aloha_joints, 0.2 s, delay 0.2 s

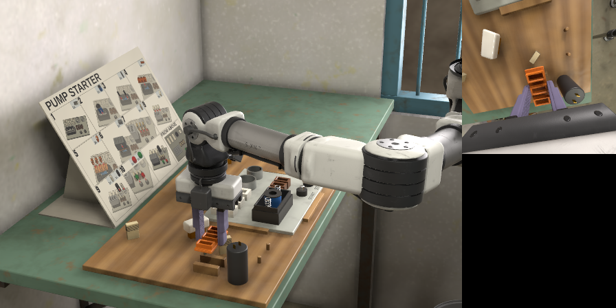R joints -89 97 91 105 83 87 65, 638 292 79, 0 -1 -100, -99 -16 0, 33. Torso joints 588. Camera -35 1311 791, 48 -78 -41, -86 -51 -3
[-1.554, 1.697, 1.580, 1.829, 1.443, 1.525, 1.138, 0.30, 0.588]

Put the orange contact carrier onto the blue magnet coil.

[-1.485, 1.780, 1.485, 1.988, 1.336, 1.564, 0.899, 0.22, 0.588]
